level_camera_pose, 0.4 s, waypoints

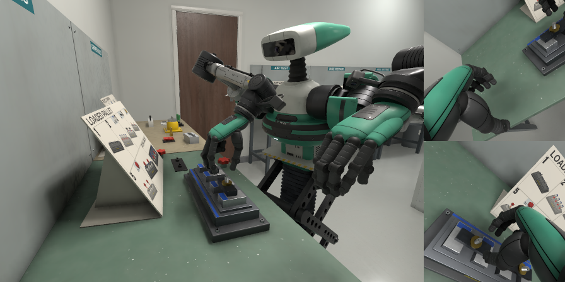R 29 211 522, -3 100 -1, -95 -3 -30, 36, tips 15 22 125, 24 73 126, 6 72 126, -10 40 62, -22 41 54. L 225 164 343, -1 100 0, 96 1 28, 72, tips 15 -3 125, 21 -90 125, 4 -91 126, -13 -91 122, -28 -92 108. Base. Camera 335, 0 26 96, 100 0 0
R507553381497600499405497470036t500500500i500500500m500500500r500500500l500500500 L556541336499600500596501528072t500500500i500500500m500500500r500500500l500500500 B500500500

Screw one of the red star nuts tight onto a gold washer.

R503550387498600499405498469036t501499500r500500503l501499505 L556541336500600500596500528072
